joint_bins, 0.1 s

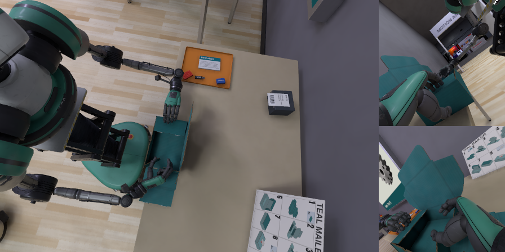R joints -6 13 -2 90 104 -49 -25, 435 -87 857, 4 97 -24, 98 0 18, 47, tips 20 16 124, 23 78 125, 6 78 125, -10 41 66, -21 39 59. L joints 15 24 -8 73 105 -89 -97, 416 138 845, 0 -68 -73, 1 73 -68, 58, tips 15 -13 124, 21 -86 125, 4 -87 126, -12 -82 122, -28 -83 109. Torso joints 318. Base. Camera 538 -208 1756, -1 33 -94, 98 17 5

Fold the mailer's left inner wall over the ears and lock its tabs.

128 128 128 127 128 128 128 132 127 128 128 128 128 128 128 128 128 128 128 128 128 128 128 127 130 124 134 121 133 133 118 128 128 128 128 129 128 128 129 128 128 128 128 128 128 128 128 128 128 128
